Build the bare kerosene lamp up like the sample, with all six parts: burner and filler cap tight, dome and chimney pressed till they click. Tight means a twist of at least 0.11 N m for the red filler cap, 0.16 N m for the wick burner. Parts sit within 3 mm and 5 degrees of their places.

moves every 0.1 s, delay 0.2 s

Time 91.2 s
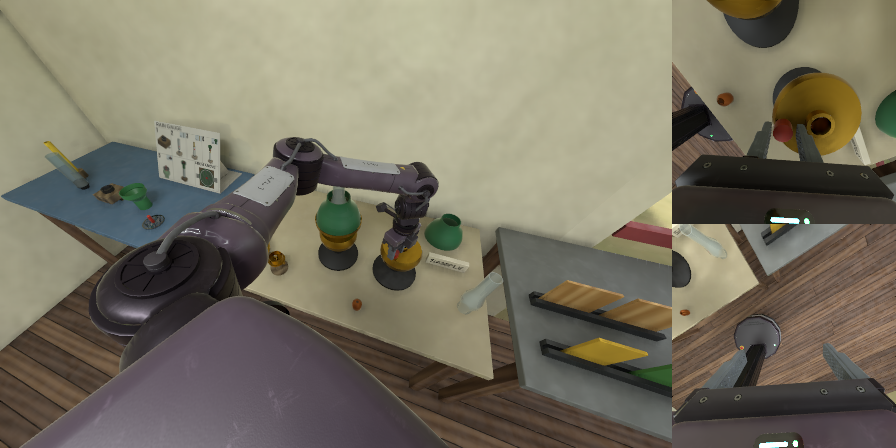C548 R611574227500600500572500431110e584504157 L548657357500600500572500569034e480565345 E544548

L499499500500444500500e501498500
L499501499500444500500
L500500499500448500481e501498499
L499501499500468500500
L500500500500489500500
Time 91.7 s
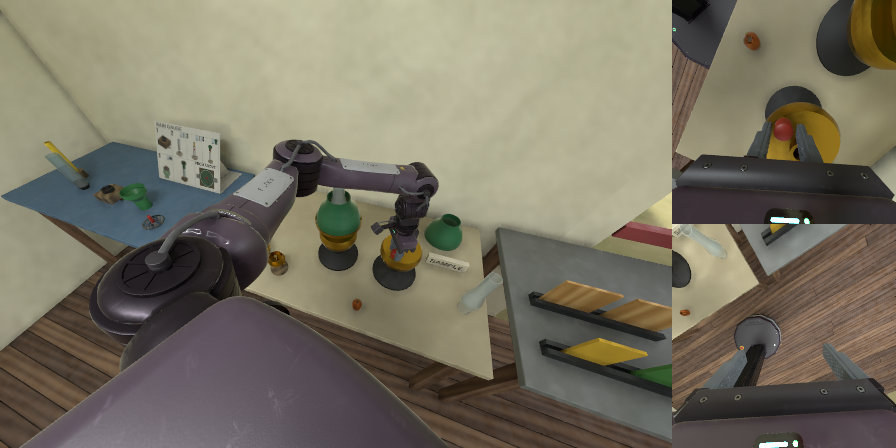C548 R611574227500600500572500431110e584504157 L548657357500600500485500599034e479566345 E544548

hold
hold
hold
hold
hold
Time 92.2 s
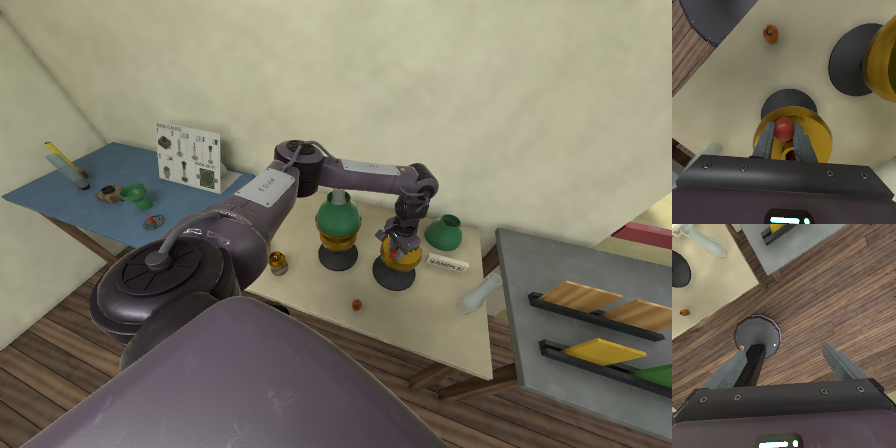C548 R611575227500600500572500431110e585504157 L548658357500600500457500590025e480566345 E544548

L499500499500523500500
L499501499500547500500e503491501
L499501500500556500500
L499501500500556500500
L499501500500555500500e502488499
L499501500500556500500
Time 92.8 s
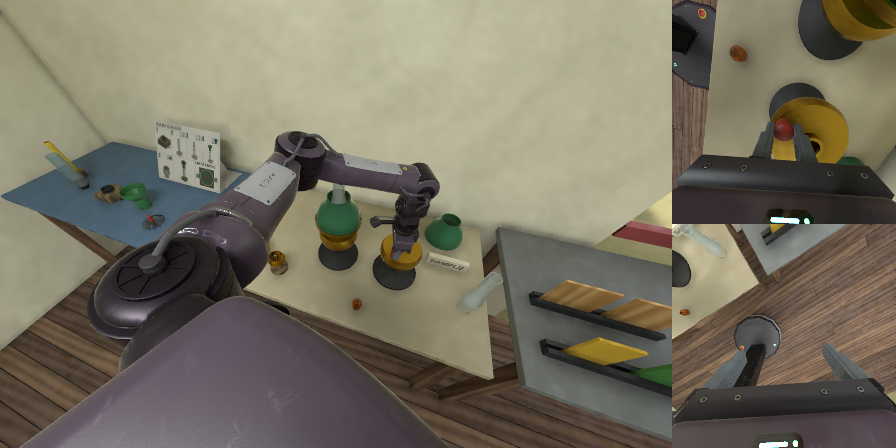C548 R610574228500600500572500431110e584504158 L548657357500600500523500597025e481562346 E544548

L499500500500556500500
L499500500500556500500e506487500
L499500500500556500500
L500500501500556500500
L500500501500556500500
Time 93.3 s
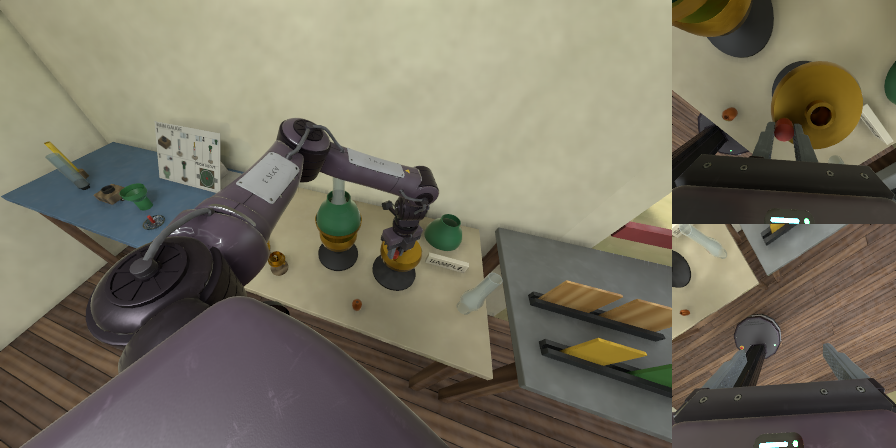C548 R611574228500600500572500431110e585504158 L548657356500600500596500528025e483556345 E544548

L500501501500555500500e507486498
L500500501500555500500e506489498
L501500501500556500500e503496499
L501500501500556500500e501500500
L501500501500556499500e502501499
